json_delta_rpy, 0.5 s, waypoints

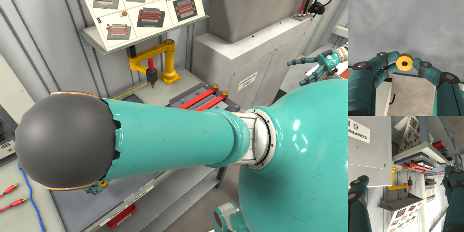R 398 -284 151, 26 79 -56, -95 31 0, 126, tips 0 -75 146, 12 74 147, -12 74 147. L 189 560 63, -1 1 -100, 47 -88 -1, 21, tips 0 19 145, 12 -19 146, -12 -19 147. Base. Camera -146 431 683, 64 -20 -74, -29 -96 0

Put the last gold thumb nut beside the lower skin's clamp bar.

{"right": {"position": {"x": 0.0, "y": -0.1, "z": -0.1}, "rotation": {"roll": 0.0, "pitch": 0.1, "yaw": 0.0}, "thumb": {"thumb_x": 0.0, "thumb_y": 0.1, "thumb_z": 0.0}, "index": {"index_x": 0.0, "index_y": -0.1, "index_z": 0.0}, "middle": {"middle_x": 0.0, "middle_y": -0.1, "middle_z": 0.0}}, "left": {"position": {"x": 76.8, "y": -51.5, "z": 14.0}, "rotation": {"roll": -0.5, "pitch": -0.3, "yaw": 33.9}, "grip": 0.05, "thumb": {"thumb_x": 0.0, "thumb_y": -15.7, "thumb_z": -5.9}, "index": {"index_x": 0.0, "index_y": 10.6, "index_z": -3.8}, "middle": {"middle_x": 0.0, "middle_y": 13.8, "middle_z": -4.9}}}
